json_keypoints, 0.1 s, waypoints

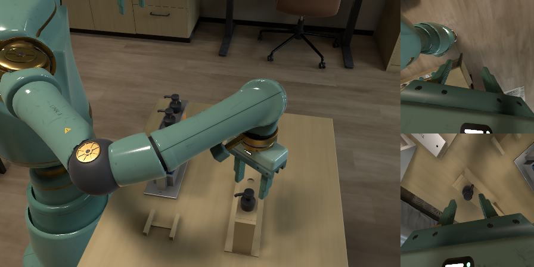R 487 -496 195, 0 0 -100, -52 86 0, 52. L 331 236 293, -7 11 -99, 86 51 0, 68. Base. Camera 265 -966 776, 18 73 -66, 97 -24 0
{"right": {"points": [486.9, -496.1, 315.2, 505.6, -527.2, 195.2, 468.3, -465.1, 195.2]}, "left": {"points": [339.1, 223.2, 411.7, 369.0, 259.1, 292.7, 293.2, 213.8, 292.8]}, "base": [0.0, 0.0, 0.000]}

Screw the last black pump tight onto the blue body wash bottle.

{"right": {"points": [485.2, -493.2, 272.3, 504.0, -523.5, 152.1, 466.0, -461.9, 152.4]}, "left": {"points": [339.5, 222.2, 411.6, 369.1, 259.0, 292.7, 293.2, 213.7, 292.7]}}
